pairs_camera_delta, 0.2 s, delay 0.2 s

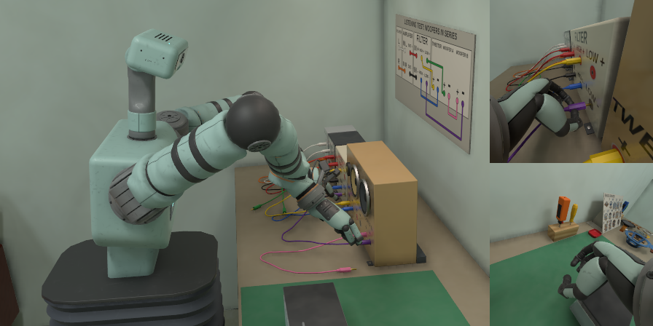R 228 166 1187, 45 72 53, 47 31 -83, 12, tips 14 23 90, 14 56 92, 5 37 62. L 297 110 1795, 70 59 40, 20 38 -90, 2, tips 14 -27 91, 16 -47 91, 5 -38 53. Base. Camera 1562, -9 -94 -33

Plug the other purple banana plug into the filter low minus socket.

R: position x=+1 y=+0 z=+0 rotation rx=+0.1 ry=+0.0 rz=+0.0 grip=+1 thumb thumb_x=+0 thumb_y=+0 thumb_z=+0 index index_x=+0 index_y=+0 index_z=+0 middle middle_x=+0 middle_y=+0 middle_z=+0 | L: position x=+4 y=-1 z=+1 rotation rx=-0.1 ry=+0.0 rz=+0.0 grip=-2 thumb thumb_x=+3 thumb_y=-13 thumb_z=-6 index index_x=+2 index_y=+11 index_z=-6 middle middle_x=+0 middle_y=+0 middle_z=+0
